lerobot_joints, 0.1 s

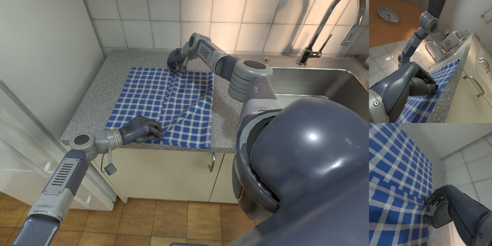R joints 46 77 -84 22 104 -40 -65, 688 -547 30, 19 -31 -93, 93 37 6, 34, tips 15 22 124, 21 71 125, 4 72 125, -12 72 122, -27 74 109. L joints -11 48 -50 44 120 -59 -95, 440 -246 29, -15 -68 -72, 17 70 -69, 0, tips 15 -43 125, 22 -52 126, 2 -50 125, -13 -47 122, -28 -49 109. Torso joints 627. Camera 89 -52 574, 47 -42 -77, -67 -75 0
{"right_j1.pos": 46.3, "right_j2.pos": 77.0, "right_j3.pos": -83.8, "right_j4.pos": 22.2, "right_j5.pos": 103.7, "right_j6.pos": -39.8, "right_j7.pos": -65.4, "right_grip.pos": 36, "right_thumb_x.pos": 15.1, "right_thumb_y.pos": 22.2, "right_thumb_z.pos": 124.3, "right_index_x.pos": 21.0, "right_index_y.pos": 70.9, "right_index_z.pos": 125.2, "right_middle_x.pos": 4.4, "right_middle_y.pos": 71.8, "right_middle_z.pos": 125.2, "right_ring_x.pos": -12.4, "right_ring_y.pos": 72.1, "right_ring_z.pos": 121.7, "right_little_x.pos": -27.3, "right_little_y.pos": 74.1, "right_little_z.pos": 109.2, "left_j1.pos": -10.8, "left_j2.pos": 48.2, "left_j3.pos": -50.2, "left_j4.pos": 44.0, "left_j5.pos": 119.9, "left_j6.pos": -58.7, "left_j7.pos": -94.9, "left_grip.pos": 0, "left_thumb_x.pos": 14.7, "left_thumb_y.pos": -42.9, "left_thumb_z.pos": 125.0, "left_index_x.pos": 22.3, "left_index_y.pos": -51.9, "left_index_z.pos": 126.1, "left_middle_x.pos": 2.3, "left_middle_y.pos": -50.3, "left_middle_z.pos": 125.4, "left_ring_x.pos": -12.9, "left_ring_y.pos": -47.2, "left_ring_z.pos": 122.0, "left_little_x.pos": -27.8, "left_little_y.pos": -49.1, "left_little_z.pos": 109.5, "t1.pos": 626.8}

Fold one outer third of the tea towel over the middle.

{"right_j1.pos": 43.0, "right_j2.pos": 76.1, "right_j3.pos": -79.7, "right_j4.pos": 15.1, "right_j5.pos": 106.8, "right_j6.pos": -41.8, "right_j7.pos": -74.9, "right_grip.pos": 35, "right_thumb_x.pos": 14.9, "right_thumb_y.pos": 21.9, "right_thumb_z.pos": 124.7, "right_index_x.pos": 20.9, "right_index_y.pos": 70.5, "right_index_z.pos": 125.4, "right_middle_x.pos": 4.7, "right_middle_y.pos": 71.5, "right_middle_z.pos": 125.3, "right_ring_x.pos": -12.5, "right_ring_y.pos": 71.5, "right_ring_z.pos": 121.7, "right_little_x.pos": -27.2, "right_little_y.pos": 73.9, "right_little_z.pos": 109.2, "left_j1.pos": -10.8, "left_j2.pos": 48.2, "left_j3.pos": -50.2, "left_j4.pos": 44.0, "left_j5.pos": 119.9, "left_j6.pos": -58.8, "left_j7.pos": -95.0, "left_grip.pos": 0, "left_thumb_x.pos": 20.0, "left_thumb_y.pos": -79.5, "left_thumb_z.pos": 105.5, "left_index_x.pos": 18.4, "left_index_y.pos": -29.9, "left_index_z.pos": 115.9, "left_middle_x.pos": 5.0, "left_middle_y.pos": -40.6, "left_middle_z.pos": 119.8, "left_ring_x.pos": -12.8, "left_ring_y.pos": -47.1, "left_ring_z.pos": 122.0, "left_little_x.pos": -27.8, "left_little_y.pos": -49.5, "left_little_z.pos": 109.4, "t1.pos": 626.8}
